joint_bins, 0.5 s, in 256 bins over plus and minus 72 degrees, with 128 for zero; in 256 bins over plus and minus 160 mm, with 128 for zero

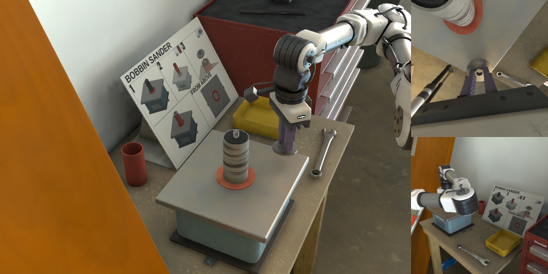R joints 71 93 -72 145 -73 97 -150, 510 8 211, 0 0 -100, 71 -70 0, 18. Torso joints 605. Base. Camera 250 823 877, 40 -69 -61, -88 -48 -3

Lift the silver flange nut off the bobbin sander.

129 125 120 130 120 126 128 0 128 128 128 128
